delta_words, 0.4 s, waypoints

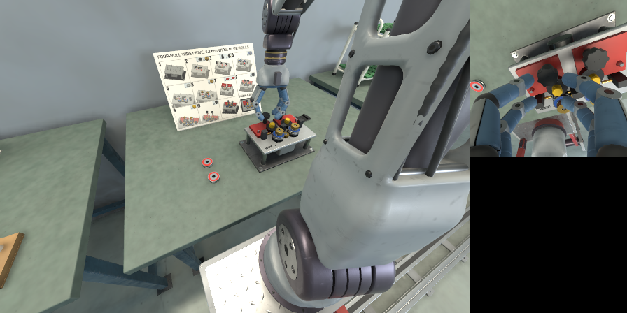R 112 299 468, 1 99 -16, 100 0 10, 36, tips 18 -26 147, 18 26 147, -18 26 147, -18 -25 147. Base. Head -24 48. Camera 443, 0 74 67, 100 0 0

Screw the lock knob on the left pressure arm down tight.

R right 11 away 8 ccw 53 tipright 1 open 1i500500500m500500500r500499500 B500500500 E499500
